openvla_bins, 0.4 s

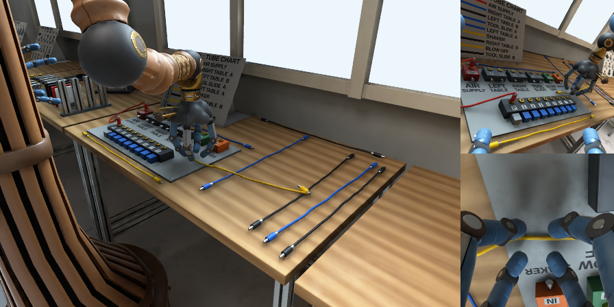R -120 -5 1064, 0 90 44, 15 -43 89, 42, tips 0 -31 179, 30 0 179, 0 30 179, -30 0 179. L -662 -279 1168, 98 -10 16, 4 -71 -70, 195, tips 0 110 179, 110 0 179, 0 -109 179, -109 0 179. Camera 505, 0 -90 -44

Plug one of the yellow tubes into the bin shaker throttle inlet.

129 139 134 129 124 126 55 128 128 128 128 128 128 128 128 128 128 128 128 128 128 128 128 128 128 255 128 128 128 128 128 128 128 128 128 128 128 128
